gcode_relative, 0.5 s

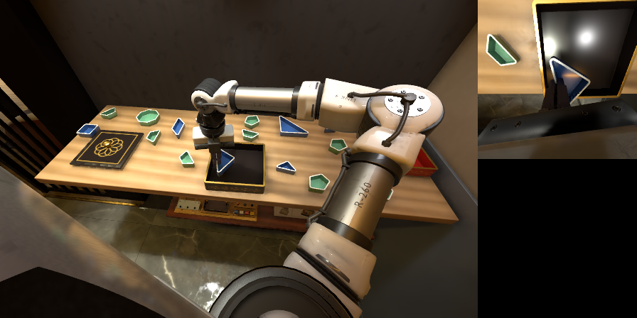R 576 296 86, 0 0 -100, 57 -82 0, 2. Base. Head 28 48. Camera 240 37 555, 59 31 -74, 47 -88 0

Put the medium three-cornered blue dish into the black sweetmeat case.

G91 G1 X11.7 Y-38.5 Z-0.5 A0.3 B0.1 C-20.8 S0.0
